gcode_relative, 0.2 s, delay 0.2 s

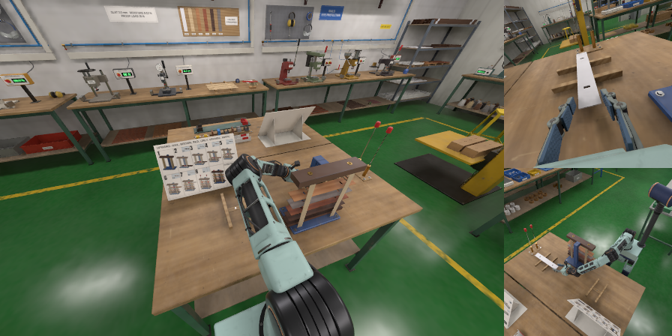R 594 -457 40, -1 -88 -47, -100 0 0, 60. Base. Head -20 39. Camera 1 106 717, 73 -26 -63, -33 -94 0

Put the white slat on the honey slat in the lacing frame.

G91 G1 X0.2 Y-0.6 Z-1.9
